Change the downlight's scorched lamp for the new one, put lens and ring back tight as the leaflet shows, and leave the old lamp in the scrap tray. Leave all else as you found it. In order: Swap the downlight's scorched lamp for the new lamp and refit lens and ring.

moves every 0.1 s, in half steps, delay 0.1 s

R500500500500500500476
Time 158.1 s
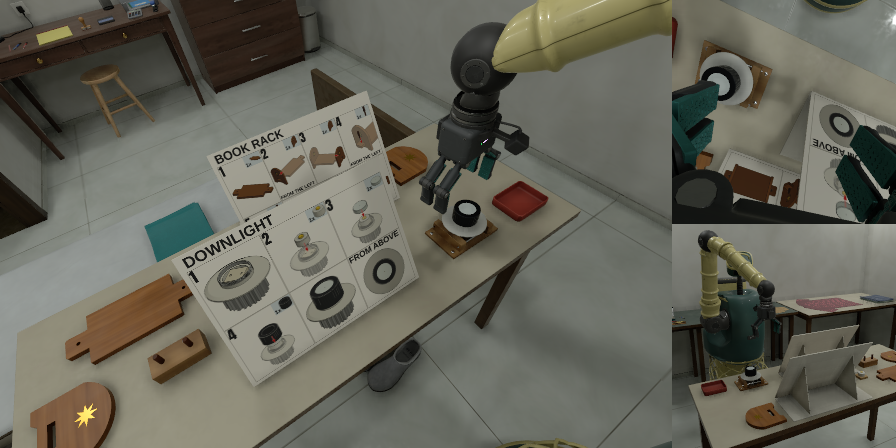C549 R550609364500600500422500437112e638497303

R500500502500504500500
R502502504500512500500
R505506506500520500500
R507510507500528500500
R509510509500534500500
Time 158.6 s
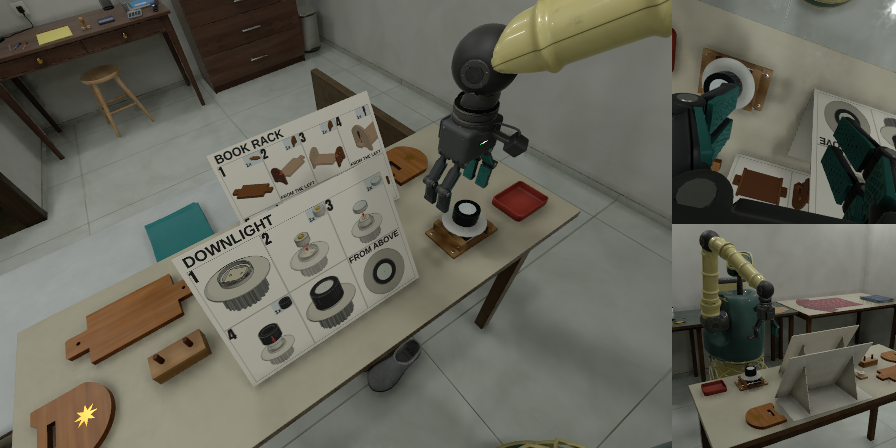C549 R551611365500600500414500449088e636496301

R509508509500536500500
R509508509502534500500
R509510509502534500500
R507510509500534500500
R509510511500534500500
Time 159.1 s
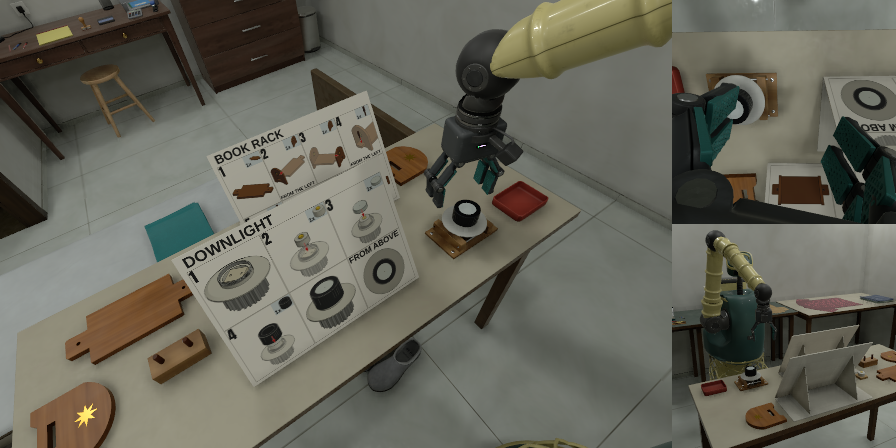C549 R553613368500600500402500480088e629496295

R509510511500534500500
R509510509500536500500
R509510509500536500500
R509510507500534500500
R509510509500534500500
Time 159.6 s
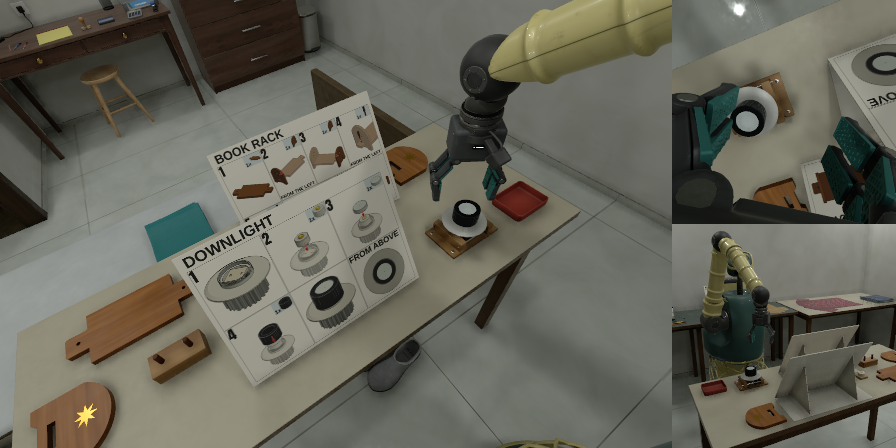C549 R556616371499600500401499514088e622497291

R507510509500534500500
R507510509500534500500
R509510509500534500500
R511510509500534500500
R509510509500534498500
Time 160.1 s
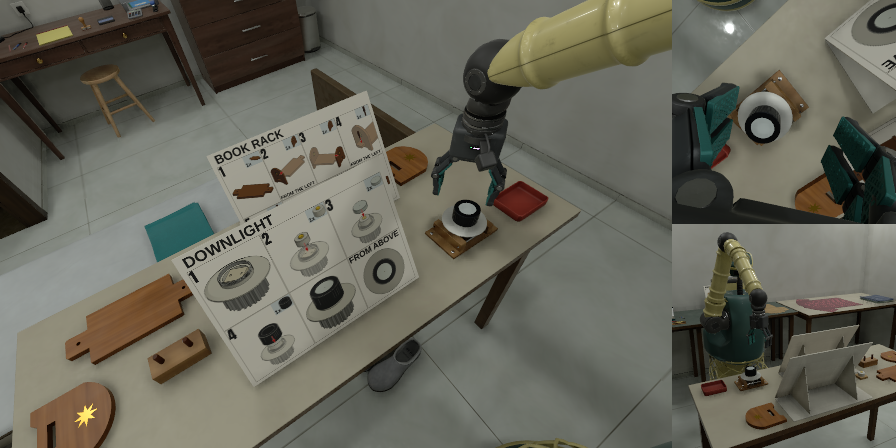C549 R558619373499600500411500545088e615499287

R509508511502534498500
R507508511502534500500
R509510511500534500500e488504501
R509512511500534500500e503500516
R509512511500534500500
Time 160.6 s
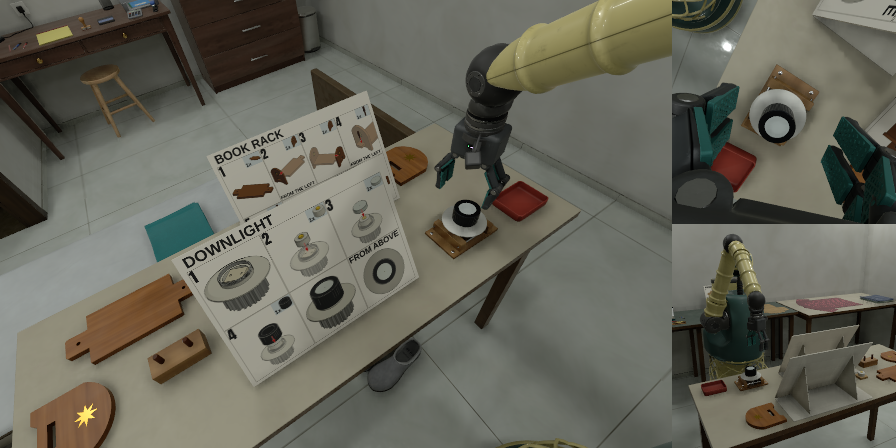C549 R561622376500600500430500572088e610501287

R509510509500536500500e484506499
R507508507500536500500e488506501
R507508509500534500500e499502510
R509510509500534500500e497502508
R509510509500534500500
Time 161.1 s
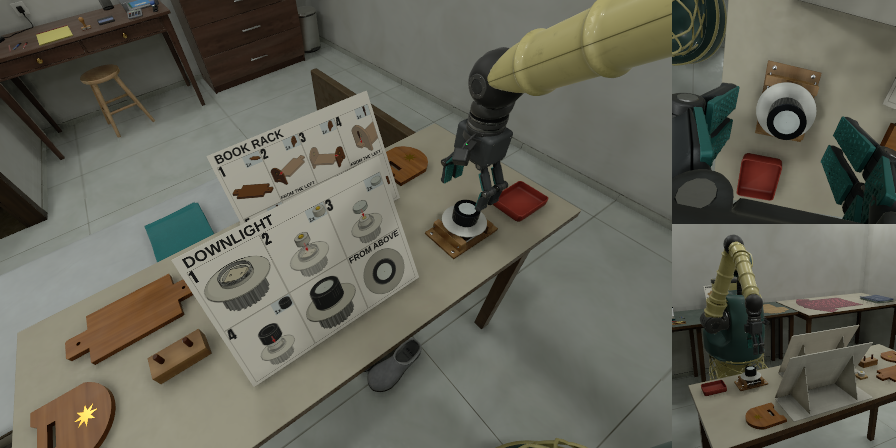C549 R563624379500600500458500591088e607502288

R509510509500534500500e484506501
R509510509500534500500e499502510
R509510511500534500500e499502510
R509510511502534500500
R507510509502534500500e486506501
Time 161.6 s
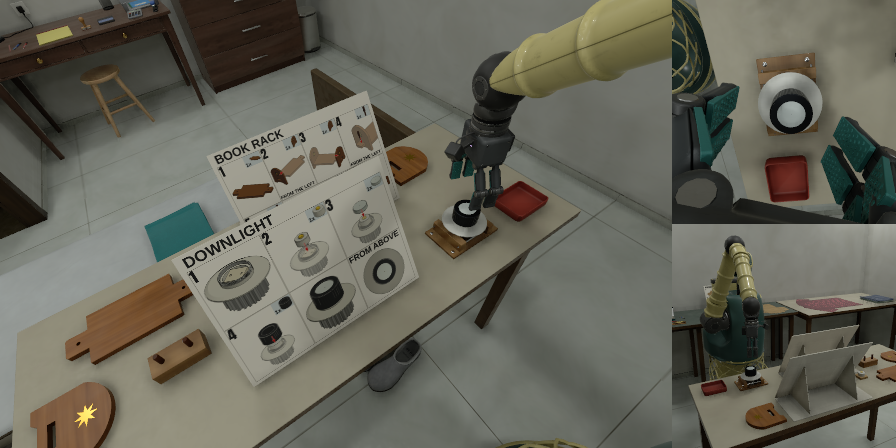C549 R565627382500600500490500599088e604503289

R507510507500534500500e501502512
R511510511500534500500e497502512
R509510511500534500500
R505508506500530500500e484508501
R505506506500524500500e496504504
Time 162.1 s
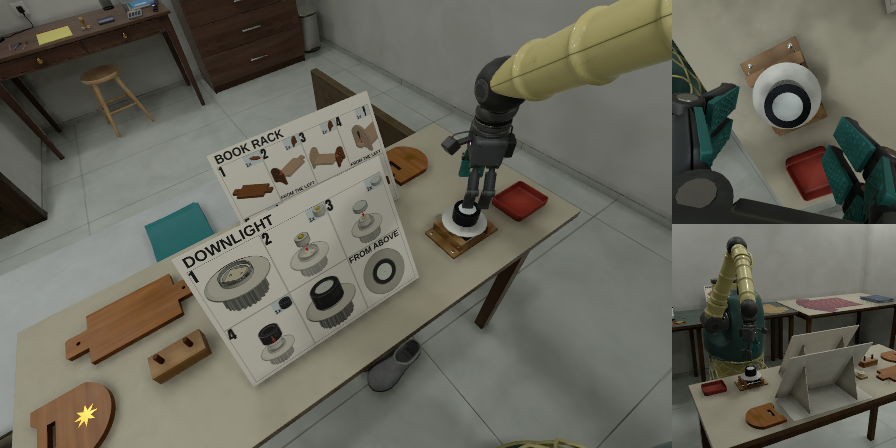C549 R567630385500600500521500598088e601505291

R505504506500514500500
hold
hold
hold
hold
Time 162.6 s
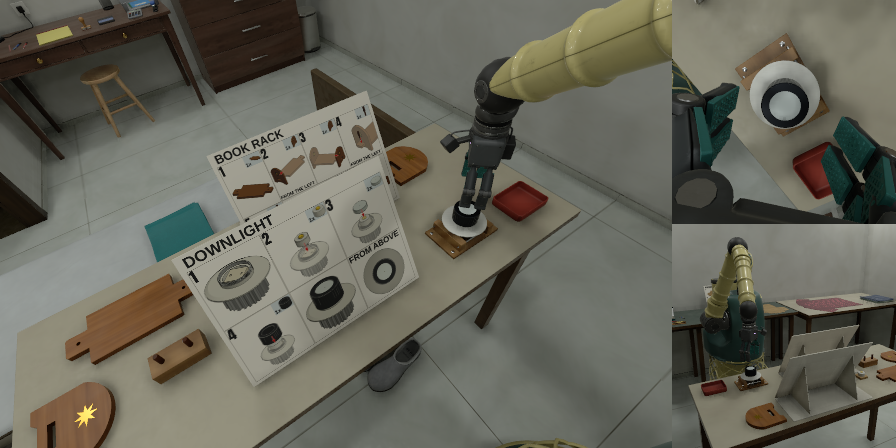C549 R568631385500600500527500596088e601505292

R500508500500506500500e505500508
R500516500500514500500e505500514
R500526502500522500500e502502518
R498530502500528500500
R498534500500530500500
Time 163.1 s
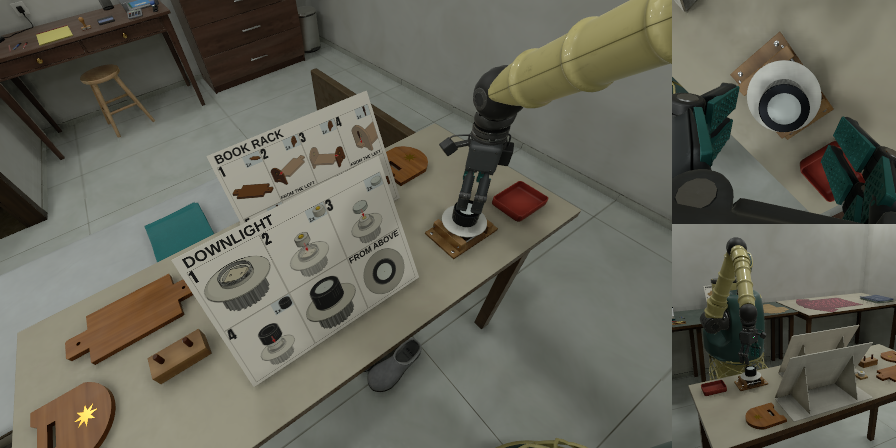C549 R568636386500600500542500591088e600506295

R500534498500530500500e474514506
R502536498500530500500e487510515
R502536500500530500500e496506520
R500536500500530500500
R500534500500528500500e479514510
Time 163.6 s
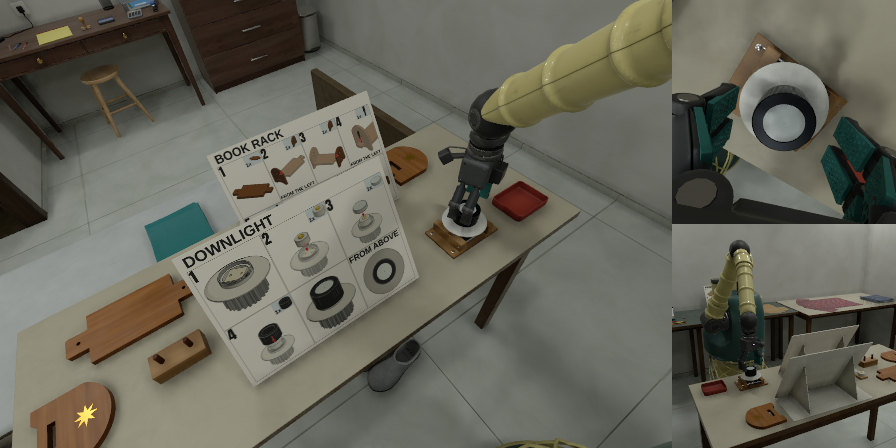C549 R568646386500600500566500575088e595510299

R500528500502522500500e487510509
R502518498502516500500e497504510
R502510498500508500500
hold
R498500500500500500500
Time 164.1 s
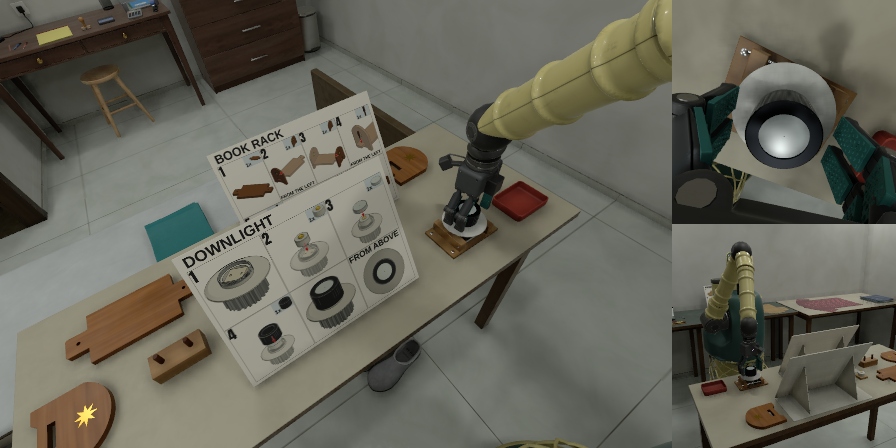C549 R568651386500600500575500566088e593511301

hold
hold
hold
R500500500500500500460
hold
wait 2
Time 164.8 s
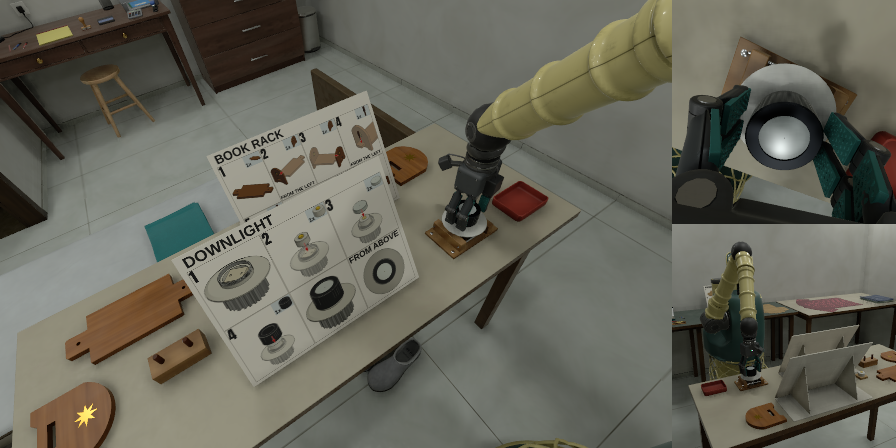C549 R568650386500600500575500566058e593511301

hold
hold
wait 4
R500502500500488500500
R500502500500472500500
R500502500500456500500
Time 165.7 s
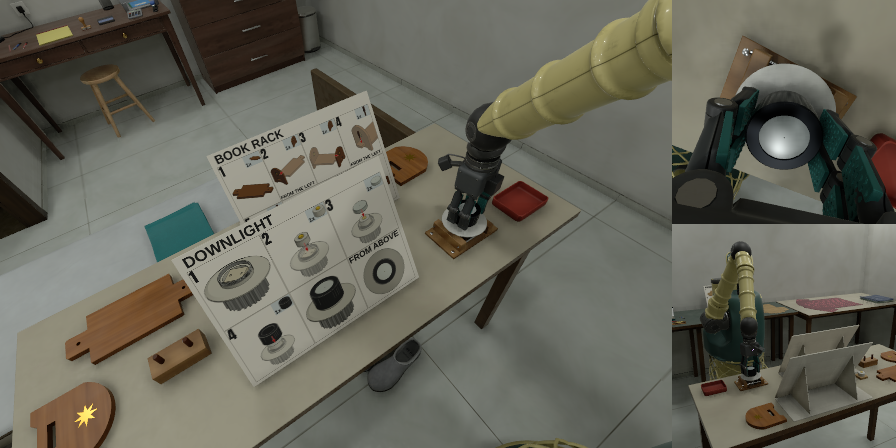C549 R568650386500600500569500572057e595510302

R498502500500446500500
R498502500500440500500e547488534
R498502500500438500500
R500502500500440500500
R498502500500440500500
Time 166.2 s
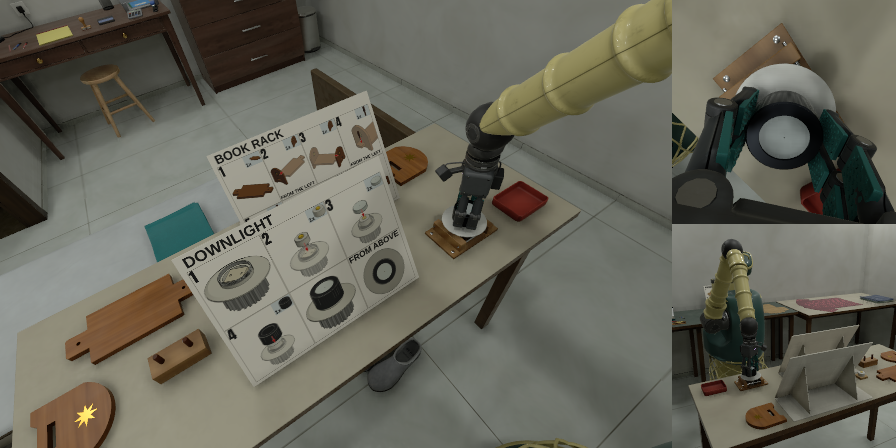C549 R568650386500600500522500597057e607507310

R498502500500440500500e549494536
R498502500500440500500
R498502498500440502500
R498502498500440502500
R498500498500440500500
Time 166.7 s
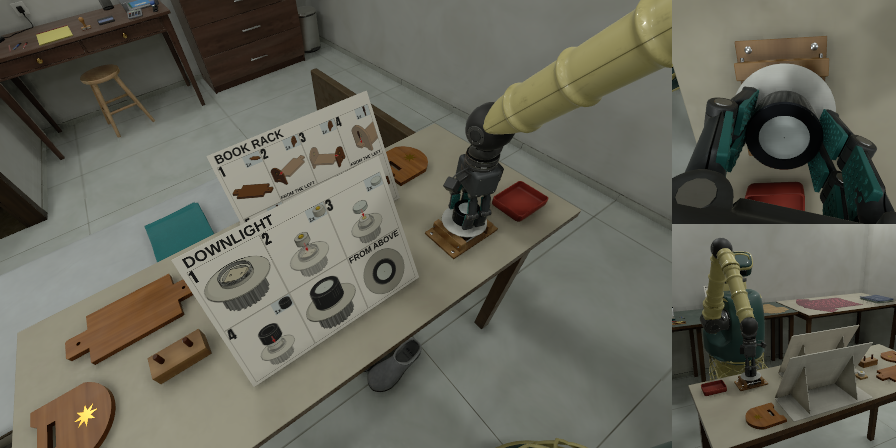C549 R568650386500600500467500594057e619506319

R498500498500442502500
R498502498500454502500e541502535
R498502498500466500500
R498502498500480502500
hold
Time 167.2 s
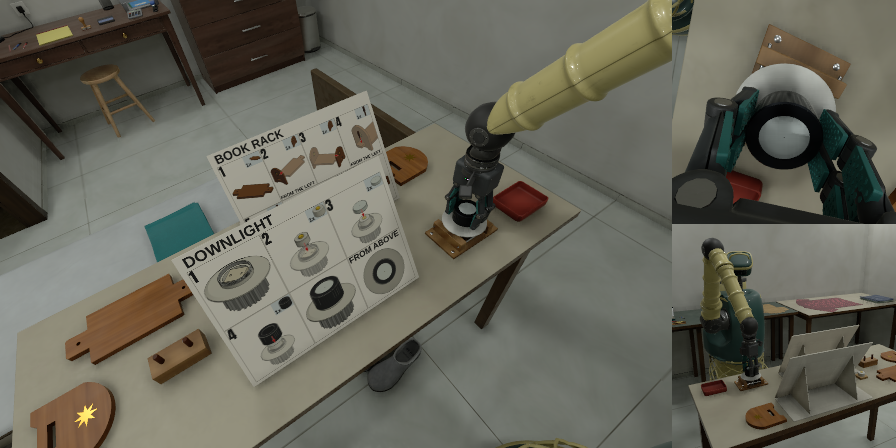C549 R568650386500600500434500575057e627507325

hold
R498500498500484500500
R498500498500464500500
R498500498498444502500
R500500498498430500500e558514547
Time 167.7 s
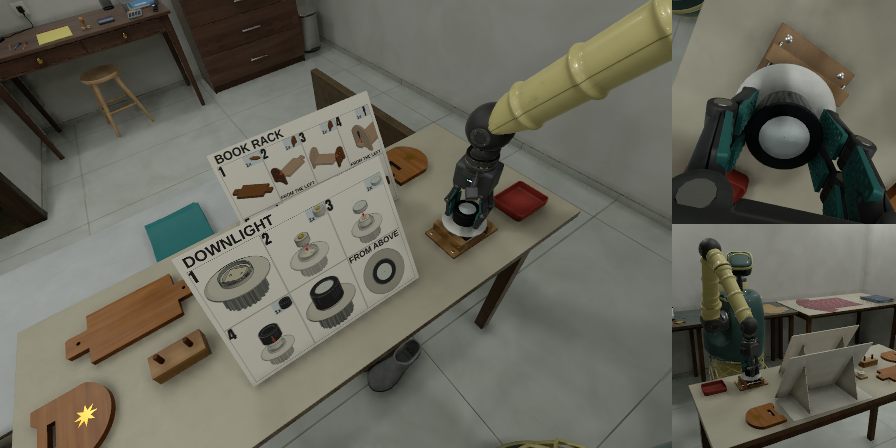C549 R568650386500600500418500557057e631507329

R500500500500422500500
R500500500498420500500
R498500498498420500500
R498500498498422500500e559526553
R498500498498422500500
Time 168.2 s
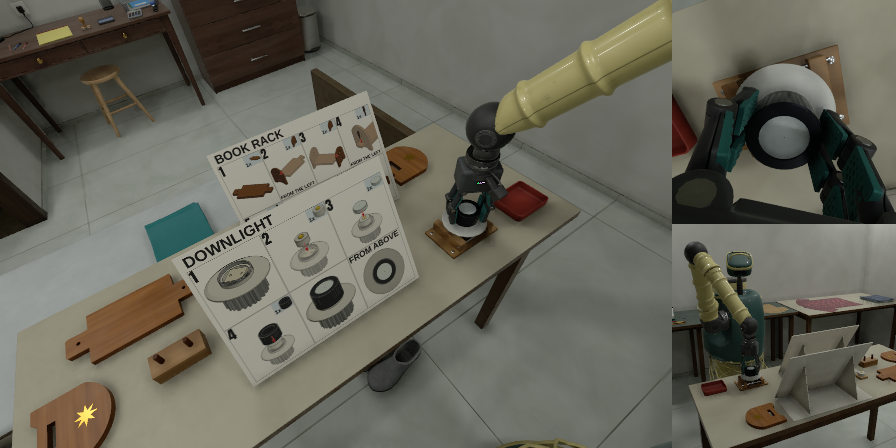C549 R568650386500600501401500486057e647513342

R500500498498422500500
R500500498500422500500e553534550
R500498498500422500500
R500498498500420500500
R498498498500424500500e542540543
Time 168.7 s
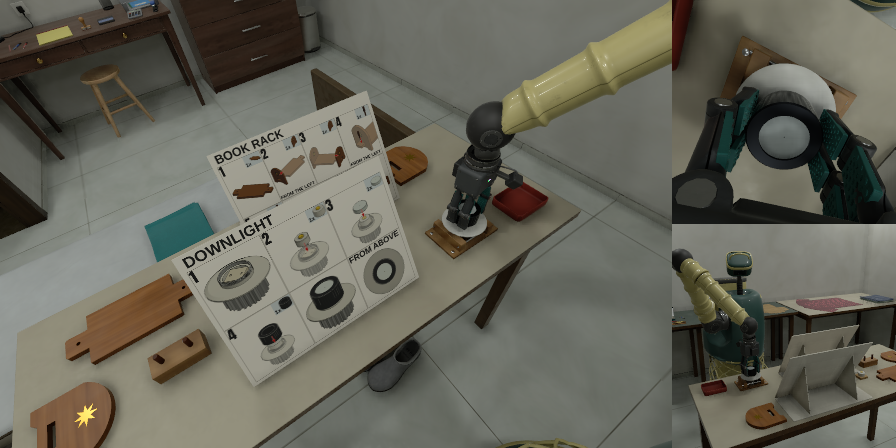C549 R568650386500600500437500422057e660521354

R498498498500438500500
R500498498500456500500
R500498498500478500500
hold
R500498498500498500500
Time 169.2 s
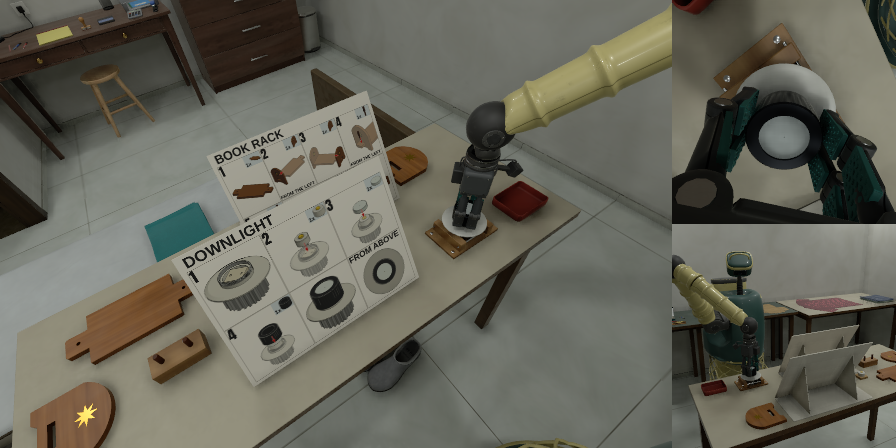C549 R568650386499600500467500405057e665527360

hold
hold
R500498498500482500500
R500496498500460500500e520522522
R500496500500438500500
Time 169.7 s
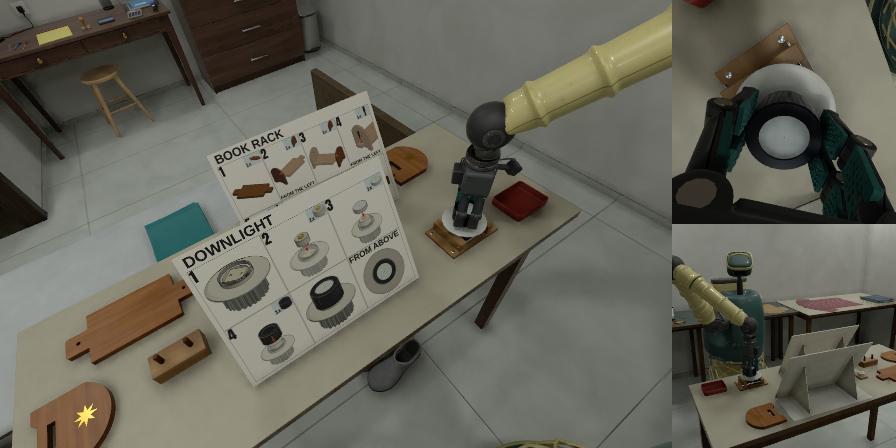C549 R568650386499600500482500402057e668529362

R500496500500420500500e531542535
R500496500500412500500
R500496500500410500500e531546533
R500496500500412500500
R500496500500412500500e525542530
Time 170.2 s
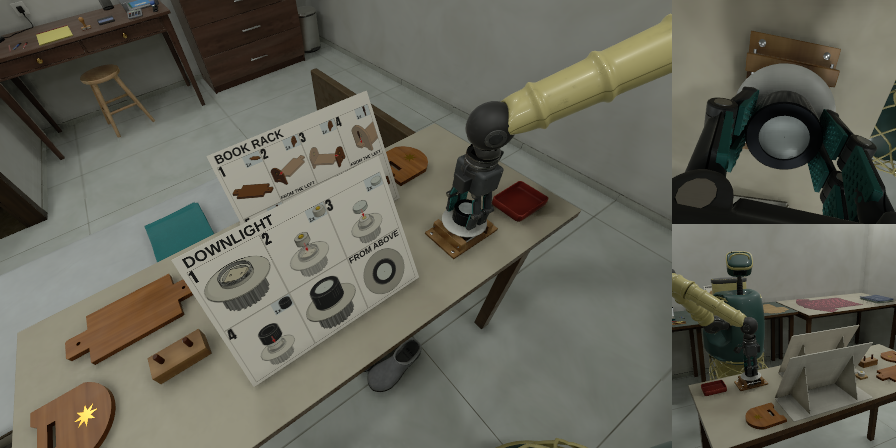C549 R568650386500600500559500419057e675540371

R500496500500412500500
R500496500500412500500e520540524
R500496500500410500500
R500496500500410500500
R500496500500412500500e516534521
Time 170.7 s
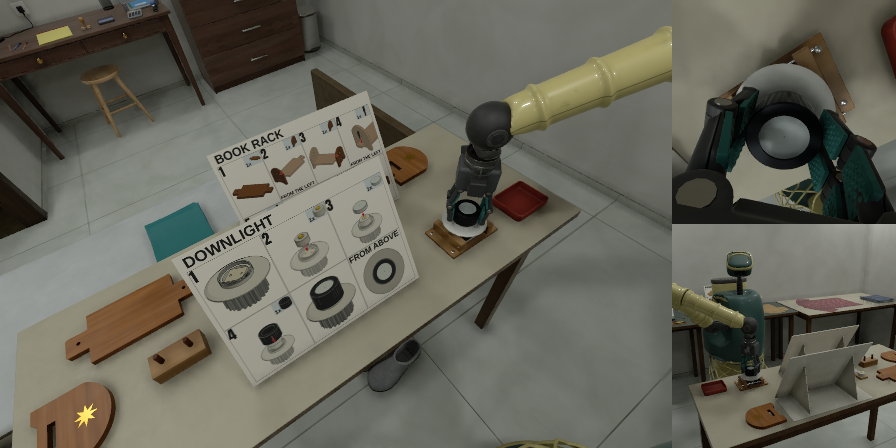C549 R568650386500600500600500491057e680551377

R500496500500412500500
R500496500500410500500
R500496500500410500500e511532515
R500496502500412500500
R500496502500416500500
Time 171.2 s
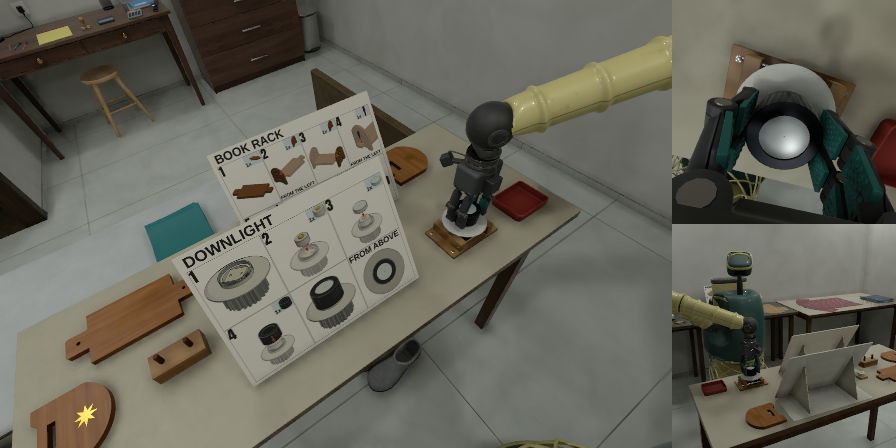C549 R568650386500600500573500569057e684559382

R498496502500430500500e507522509
R498496500500450500500
R498496500500474502500
hold
R498496500500498500500
